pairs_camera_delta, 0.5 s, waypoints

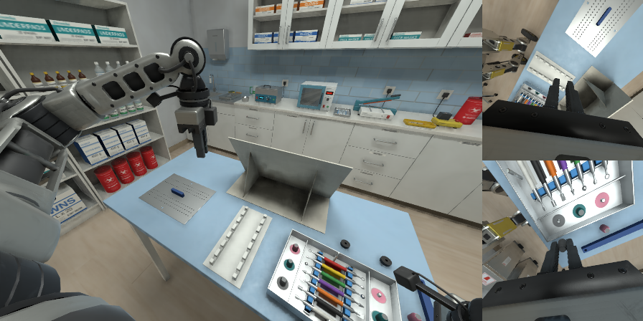R 325 347 284, 1 84 55, 70 -39 59, 17. L -103 -26 426, 0 84 55, 12 -54 83, 14. Base. Camera 534, 0 -83 -55

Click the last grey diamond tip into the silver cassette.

R: position x=-23 y=+2 z=+22 rotation rx=+0.4 ry=-10.1 rz=-6.2 grip=-6 | L: position x=+0 y=+0 z=+0 | base forward=+0 left=+0 turn_left=+0.0
